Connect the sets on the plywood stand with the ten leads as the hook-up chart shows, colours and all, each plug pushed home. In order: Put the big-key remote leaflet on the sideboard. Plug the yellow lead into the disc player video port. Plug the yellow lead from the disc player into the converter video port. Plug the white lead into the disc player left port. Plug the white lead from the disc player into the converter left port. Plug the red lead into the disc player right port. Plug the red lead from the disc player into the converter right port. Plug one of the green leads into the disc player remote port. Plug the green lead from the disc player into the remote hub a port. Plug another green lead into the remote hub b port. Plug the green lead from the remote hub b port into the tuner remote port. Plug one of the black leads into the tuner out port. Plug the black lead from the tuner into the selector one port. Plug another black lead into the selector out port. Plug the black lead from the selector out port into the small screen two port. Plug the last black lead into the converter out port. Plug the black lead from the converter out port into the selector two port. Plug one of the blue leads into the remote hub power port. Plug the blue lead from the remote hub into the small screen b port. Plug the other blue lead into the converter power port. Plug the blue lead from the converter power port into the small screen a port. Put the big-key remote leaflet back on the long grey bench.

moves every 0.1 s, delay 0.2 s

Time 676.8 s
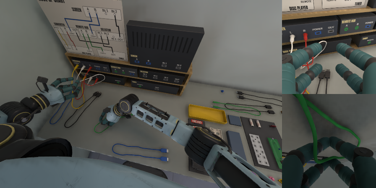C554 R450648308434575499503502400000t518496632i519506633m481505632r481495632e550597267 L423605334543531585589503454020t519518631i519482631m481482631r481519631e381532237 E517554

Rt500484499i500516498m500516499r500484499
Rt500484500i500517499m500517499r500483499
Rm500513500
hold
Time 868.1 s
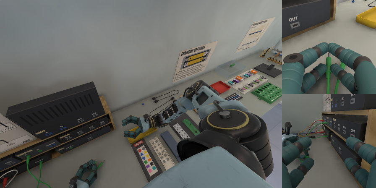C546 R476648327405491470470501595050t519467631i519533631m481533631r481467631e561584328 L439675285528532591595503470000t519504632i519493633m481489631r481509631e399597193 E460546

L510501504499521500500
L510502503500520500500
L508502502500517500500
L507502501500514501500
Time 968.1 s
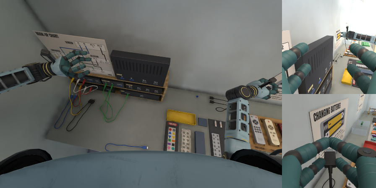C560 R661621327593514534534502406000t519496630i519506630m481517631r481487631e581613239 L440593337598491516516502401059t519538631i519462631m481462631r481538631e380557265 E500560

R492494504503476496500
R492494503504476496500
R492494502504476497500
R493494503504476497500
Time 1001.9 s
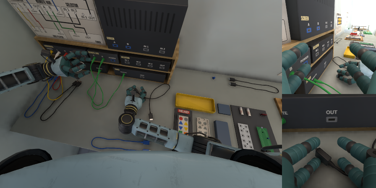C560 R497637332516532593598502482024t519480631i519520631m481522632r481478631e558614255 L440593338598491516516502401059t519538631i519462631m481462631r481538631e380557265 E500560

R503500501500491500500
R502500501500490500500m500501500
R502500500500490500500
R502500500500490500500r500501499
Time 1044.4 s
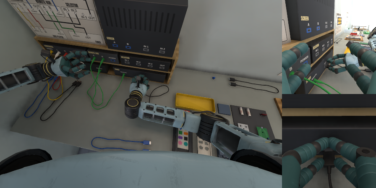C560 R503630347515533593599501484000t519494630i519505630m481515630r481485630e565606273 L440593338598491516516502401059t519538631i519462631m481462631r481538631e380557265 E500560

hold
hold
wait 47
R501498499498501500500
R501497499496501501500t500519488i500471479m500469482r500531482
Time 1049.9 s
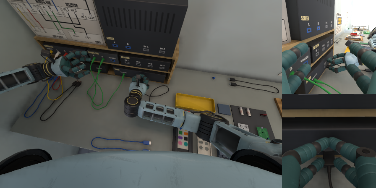C560 R502629347516537592598501482000t519495629i519504630m481515630r481485630e564606273 L440593337598491516516502401059t519538631i519462631m481462631r481538631e380557265 E500560

R501498500495501501500e493503496
R501499500497501500500
hold
R501499499
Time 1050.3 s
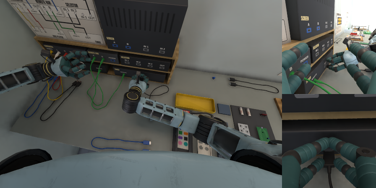C560 R502629347517544588598501481000t519495629i519505630m481515630r481485630e562607272 L440593337598491516516502401059t519538631i519462631m481462631r481538631e380557265 E500560

hold
hold
hold
hold
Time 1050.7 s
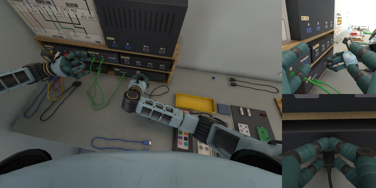C560 R502629347517545588598501480000t519495629i519505630m481515630r481485630e562607271 L440593337598491516516502401059t519538631i519462631m481462631r481538631e380557265 E500560

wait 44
R500499500
hold
R500500501
R501500501
hold
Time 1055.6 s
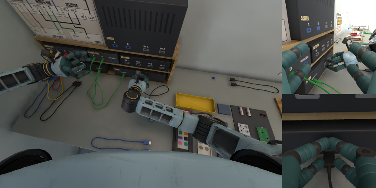C560 R502629347517545588598501480000t519495629i519505630m481515630r481485630e561607272 L440593337598491516516502401059t519538631i519462631m481462631r481538631e380557265 E500560

hold
R502500500
hold
hold
hold
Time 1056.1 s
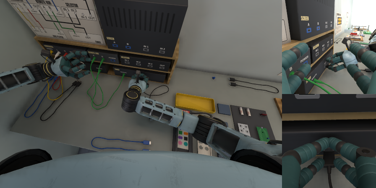C560 R502629348517545588598501480000t519495629i519505630m481515630r481485630e561607272 L440593338598491516516502401059t519538631i519462631m481462631r481538631e380557265 E500560

R502499500
hold
hold
R501499499
hold
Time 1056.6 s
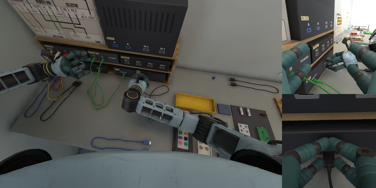C560 R502629348517545588598501480000t519495629i519505630m481515630r481485630e562607272 L440593338598491516516502401059t519538631i519462631m481462631r481538631e380557265 E500560

R501500500
hold
hold
hold
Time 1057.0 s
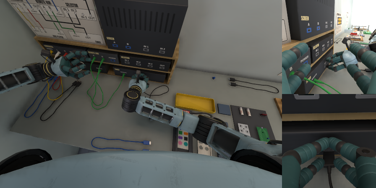C560 R502629348517545588598501480000t519495629i519505630m481515630r481485630e561607272 L440593338598491516516502401059t519538631i519462631m481462631r481538631e380557265 E500560

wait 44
R501500501
hold
hold
Rm500467480
R502500501
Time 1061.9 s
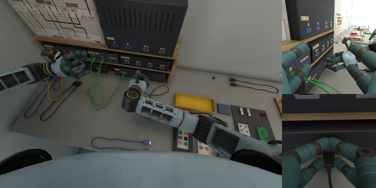C560 R502629348517545588598501480000t519495629i519505630m481515630r481485630e561607272 L440593338598491516516502401059t519538631i519462631m481462631r481538631e380557265 E500560

hold
hold
R502500501
hold
hold
R502499502
hold
R502500501
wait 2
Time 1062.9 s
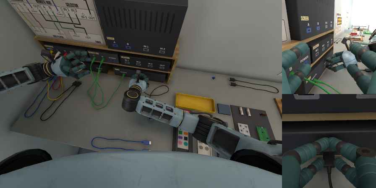C560 R502629348517545588598501480000t519495629i519505630m481515630r481485630e561607272 L440593338598491516516502401059t519538631i519462631m481462631r481538631e380557265 E500560

hold
hold
hold
hold
hold
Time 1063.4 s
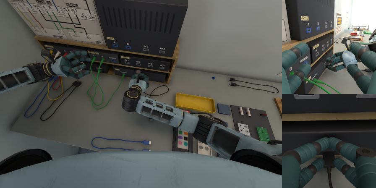C560 R502629348517545588598501480000t519495629i519505630m481515630r481485630e561607272 L440593338598491516516502401059t519538631i519462631m481462631r481538631e380557265 E500560

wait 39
R501500501502500500500
R501500501504500500500
R501500501506500499500
R502500502507500499500
R502500502507500498500
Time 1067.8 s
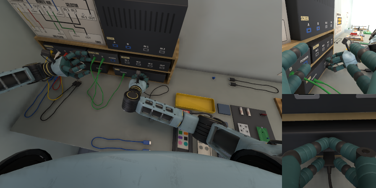C560 R502629348517543589598501480000t519495629i519505630m481515630r481485630e561607272 L440593338598491516516502401059t519538631i519462631m481462631r481538631e380557265 E500560

R502500502508500498500
R502500501508500498500
R502500502508500499500r500533480
hold
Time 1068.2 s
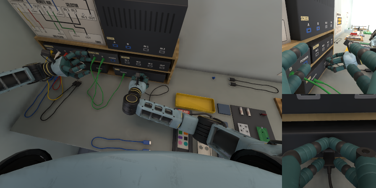C560 R502629348518535592598501481000t519495629i519505630m481515630r481485630e562607271 L440593338598491516516502401059t519538631i519462631m481462631r481538631e380557265 E500560

hold
hold
hold
hold
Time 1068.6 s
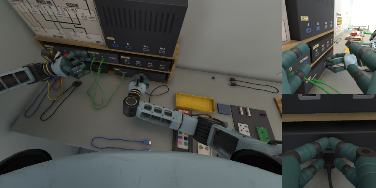C560 R502629348518531593598502481000t519495629i519505630m481515630r481485630e562608271 L440593338598491516516502401059t519538631i519462631m481462631r481538631e380557266 E500560

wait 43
Rt500521487i500467475m500465478r500535478
Ri500467474m500465477
Rt500521486r500535477
hold
hold
hold
hold
hold
R502499504
hold
hold
R502500504
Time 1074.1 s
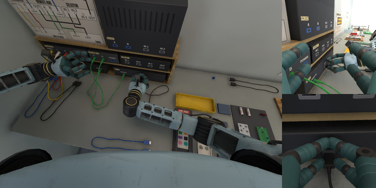C560 R502629348518531593598501481000t519495629i519504630m481515630r481485630e562608271 L440593338598491516516502401059t519538631i519462631m481462631r481538631e380557266 E500560

hold
R503500504
R503500504
hold
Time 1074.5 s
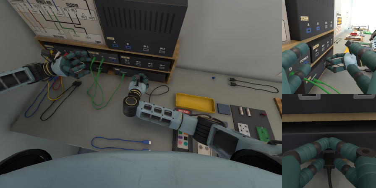C560 R502629349518531593598501481000t519495629i519504630m481515630r481485630e562608271 L440593338598491516516502401059t519538631i519462631m481462631r481538631e380557266 E500560

hold
R503499505
hold
R503499504
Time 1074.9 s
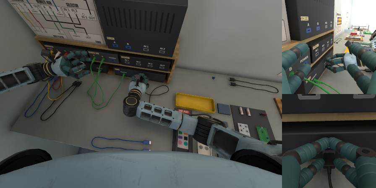C560 R502629349518531593598502481000t519495629i519504630m481515630r481486630e562608271 L440593338598491516516502401059t519538631i519462631m481462631r481538631e380557266 E500560

hold
hold
hold
hold
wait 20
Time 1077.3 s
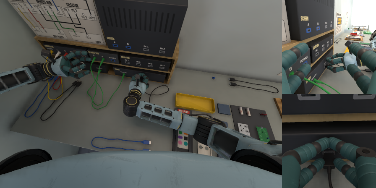C560 R502629349518531593598502481000t519495629i519504630m481515630r481486630e562608271 L440593338598491516516502401059t519538631i519462631m481462631r481538631e381557266 E500560

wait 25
R502500504
hold
hold
hold
hold
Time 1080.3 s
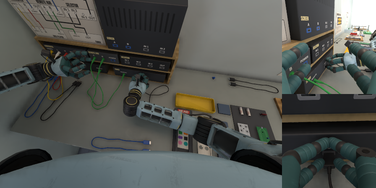C560 R502629349518531593598501481000t519495629i519504630m481515630r481486630e562608271 L440593338598491516516502401059t519538631i519462631m481462631r481538631e380557265 E500560

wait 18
R502499504503501499500
R502499504504501499500
R502499504506500499500
R502500504506500499500
R503501504506500499500
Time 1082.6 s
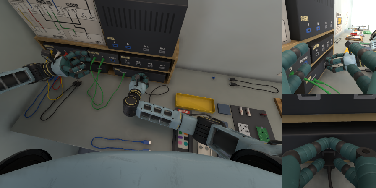C560 R502629349519529594598501480000t519495629i519504630m481515630r481486630e561608271 L440593338598491516516502401059t519538631i519462631m481462631r481538631e380557266 E500560

R503500505506500499500
R503500505507500499500
R503499505507500499500
Rr500535478
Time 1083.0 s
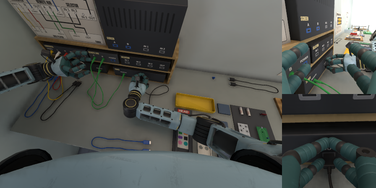C560 R502629350519524595598501481000t519495629i519504630m481515630r481486630e561608271 L440593338598491516516502401059t519538631i519462631m481462631r481538631e380557266 E500560

R504498506
hold
R503498506
hold
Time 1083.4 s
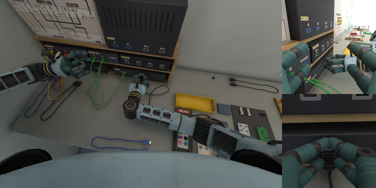C560 R503629350519520596598501481000t519495629i519504630m481515630r481486630e561608271 L440593338598491516516502401059t519538631i519462631m481462631r481538631e381558266 E500560

hold
R503499506
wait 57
R502499502501500500500
hold
R502499502502501499500
R502499500
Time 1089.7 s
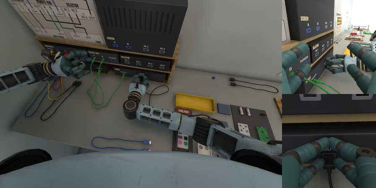C560 R502629349518520596598502481000t519495629i519504630m481515630r481486630e561608271 L440593338598491516516502401059t519538631i519462631m481462631r481538631e381557266 E500560

R501499499
R501499498501500500500
R502499498
R502499498
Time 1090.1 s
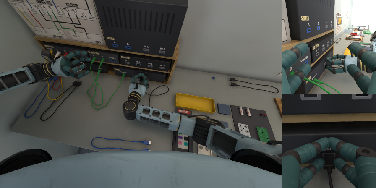C560 R502629349519519596598501480000t519495629i519504630m481515630r481486630e561608270 L440593338598491516516502401059t519538631i519462631m481462631r481538631e380557265 E500560

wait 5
R501499497
R501499496
hold
hold
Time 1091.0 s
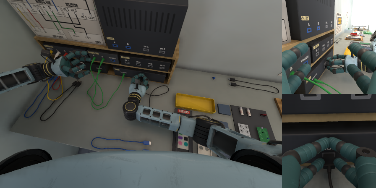C560 R503629348519518596598501481000t519495629i519504630m481515630r481485630e561608270 L440593337598491516516502401059t519538631i519462631m481462631r481538631e380557265 E500560

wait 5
R501499499
hold
hold
hold
R501499499
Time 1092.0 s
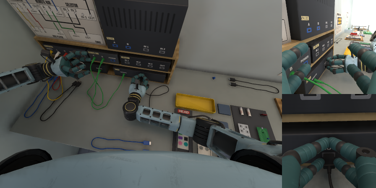C560 R503629348519518597598501481000t519495629i519504630m481515630r481485630e561608269 L440593337598491516516502401059t519538631i519462631m481462631r481538631e380557264 E500560

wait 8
Rt500520488i500469476m500466479r500534479
Rt500508495i500482488m500478489r500522489
Rt500492500i500505498m500497498r500503498
Rt500484502i500517501m500506501r500494501
Rm500507501r500493501
Rm500507501r500493501
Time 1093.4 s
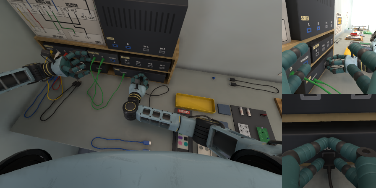C560 R502629348519518596598501480000t519491629i519506628m481516630r481484630e561608270 L440593337598491516516502401059t519538631i519462631m481462631r481538631e380557265 E500560

Ri500506501m500504501r500496501
Rm500501500r500499500
hold
Rr500501500
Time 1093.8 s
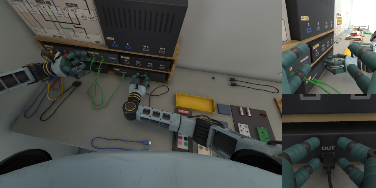C560 R502629348519518596598501480026t519479631i519521631m481522631r481477631e561608270 L440593337598491516516502401059t519538631i519462631m481462631r481538631e380557265 E500560

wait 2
R499498493
R497496485t500499500i500501500
R497491476499498500500
R498487470497495500500
R501482466495492501500e523503492
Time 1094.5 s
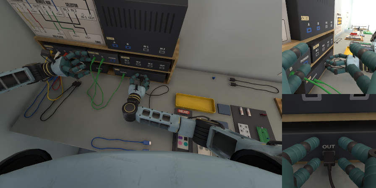C560 R502628346519518596598501481027t519478631i519522631m481522631r481478631e561608269 L440593337598491516516502401059t519538631i519462631m481462631r481538631e380557265 E500560

R505478464494489501500e530501493
R508475464493487501500e534498493
R510474466492486501500
R512475468492485500500
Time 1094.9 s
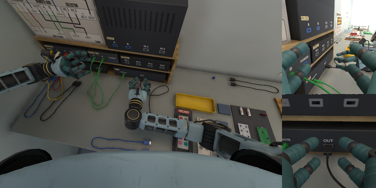C560 R502622334508525596600501492028t519478631i519522631m481522631r481478631e570609266 L440593338598491516516502401059t519538631i519462631m481462631r481538631e380557265 E500560

R513477471493484499500
R514480473494483499500
R515482475494482499500
R518484477494482499500
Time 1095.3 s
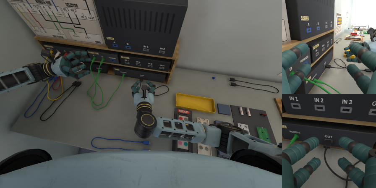C560 R504615326493533594600501507028t519478631i519522631m481522631r481478631e579608264 L440593338598491516516502401059t519538631i519462631m481462631r481538631e380557265 E500560

R519485479494483499500
R517488483495485499500
R513492487496488499500
R508495491
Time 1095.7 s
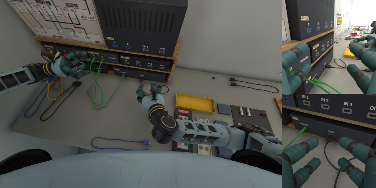C560 R509610319474540588596501528028t519478631i519522631m481522631r481478631e596601261 L440593338598491516516502401059t519538631i519462631m481462631r481538631e380557265 E500560

R505498495499496500500
hold
hold
hold
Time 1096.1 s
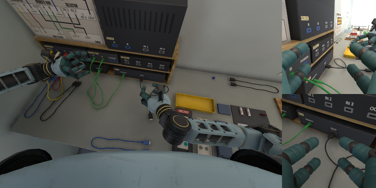C560 R511609317469542585594501534028t519478631i519522631m481522631r481478631e601597260 L439593338598491516516502401059t519538631i519462631m481462631r481538631e380557265 E500560

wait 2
R503502502500497500500i500501500m500501500r500499500
R504505504500493500500t500498500i500502500m500502500r500498500
R506511507500487500500
R507515509501483500500t500497500i500503500m500503500r500497500
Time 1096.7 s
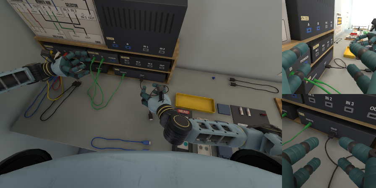C560 R511609317468542585594501535028t519478631i519522631m481522631r481478631e602597260 L440593338598491516516502401059t519538631i519462631m481462631r481538631e380557265 E500560

R508518510501480501500i500502500
R508519509500479501500t500498500i500503500m500503500r500497500
R508519506500478501500i500502500
R507518504500478501500t500498500i500503500m500503500r500497500
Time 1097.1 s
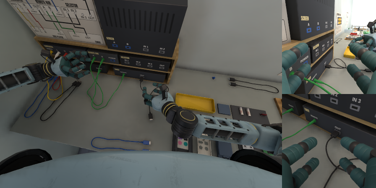C560 R512614320455541579587501549034t519475631i519525631m481525631r481475631e610589259 L439593338598491516516502401059t519538631i519462631m481462631r481538631e380557265 E500560

R506516502500478501500t500498500i500502500m500502500e516471502
R506514500500478500500t500498500m500502500r500498500e513471508
R506512496501478498500i500501500e511468513
R507510492501479496500t500499500i500501500r500499500e509466514
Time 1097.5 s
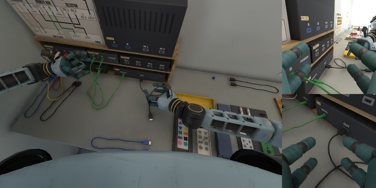C560 R513620322437540566573501568039t519473631i519528631m481528631r481473631e617580257 L439593338598491516516502401059t519538631i519462631m481462631r481538631e380557265 E500560

R509509485501479494500t500499500m500501500e508466512
R510508479501480492500t500499500i500501500m500501500r500499500e507466509
R511508474501480492500t500499500i500501500e506468507
R511508472501480492500t500499500i500502500m500501500r500498500
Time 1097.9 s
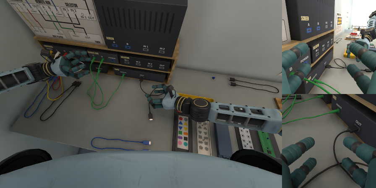C560 R514623319425542551555498583041t519471631i519529631m481529631r481471631e620570261 L439593338598491516516502401059t519538631i519462631m481462631r481538631e380557265 E500560

R511509473501480492500t500499500m500501500
R510511475501480492500t500499500m500501500
R507515482501482492500m500501500
R504520489500485492500
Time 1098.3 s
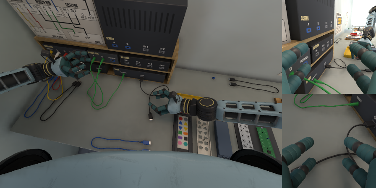C560 R517626310419548533533492594044t519470631i519530631m481530631r481470631e622559263 L439593338598491516516502401059t519538631i519462631m481462631r481538631e380557265 E500560

R501523495500490493500
R499522498499494494500
R499516498
hold
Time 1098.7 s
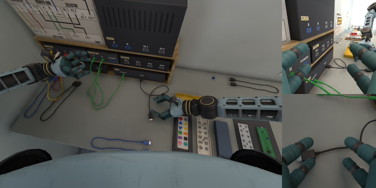C560 R518631306419554521518490598045t519470631i519530631m481530631r481470631e620556267 L439593338598491516516502401059t519538631i519462631m481462631r481538631e380557265 E500560

hold
hold
hold
R498500499
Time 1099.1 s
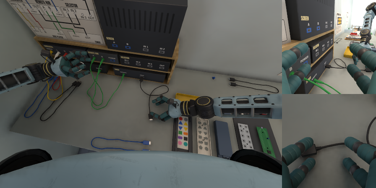C560 R517636306420557519516490598045t519470631i519530631m481530631r481470631e618557270 L439593337598491516516502401059t519538631i519462631m481462631r481538631e380557265 E500560

R495499498
R490499497501499501500
R485499497
R483500498
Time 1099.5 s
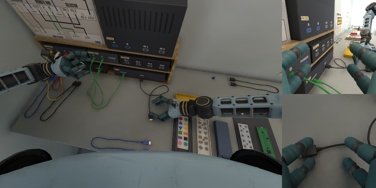C560 R516636306420557519516490598045t519470631i519530631m481530631r481470631e618557271 L439593338598491516516502401059t519538631i519462631m481462631r481538631e380557265 E500560

R482499499500499501500
R483499500500499501500
R483499501500499501500
R483500503501499502500
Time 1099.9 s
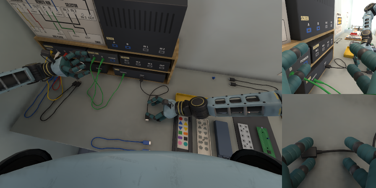C560 R510635305419556518514490598045t519470631i519530631m481530631r481470631e615559275 L439593338598491516516502401059t519538631i519462631m481462631r481538631e380557265 E500560

R483500503501498502500
R483500504501498502500
R483500504500498503500
R482500505500498503500
